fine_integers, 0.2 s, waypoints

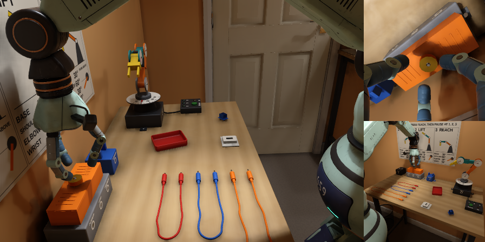R 600 54 132, 0 0 -100, 93 36 0, 43, tips 0 -30 147, 26 15 147, -26 15 147. Base. Camera 371 509 433, 3 -90 -43, -100 0 -6
59984,5357,13226,17745,25924,30,4316,0,-2967,14661,2569,1457,14669,-2568,1457,14670,0,0,0

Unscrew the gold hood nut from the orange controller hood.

60285,5419,12899,19510,24621,30,4331,0,-3000,14626,2590,1459,14677,-2590,1458,14678,-1,-18,0
